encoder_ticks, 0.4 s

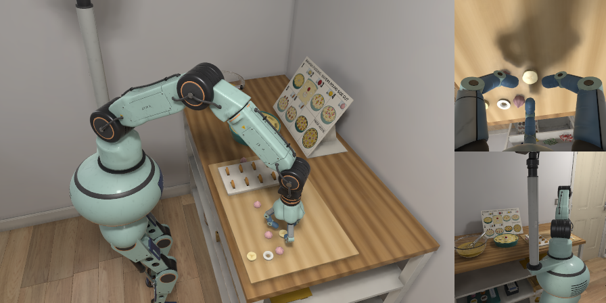R joints 40 51 78 4 48 -1, 460 -387 41, 0 0 -100, 75 -66 0, 42, tips 0 -29 132, 25 14 132, -25 14 132. Torso joints 320. Base. Camera 104 -980 921, 21 74 -63, 96 -27 0
2500,2627,2938,2092,2593,2041,42,0,-29,132,25,14,132,-25,14,132,320,0,0,2048

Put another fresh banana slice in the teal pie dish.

2497,2631,2939,2090,2585,2045,42,0,-29,132,25,14,132,-25,14,132,320,0,0,2048
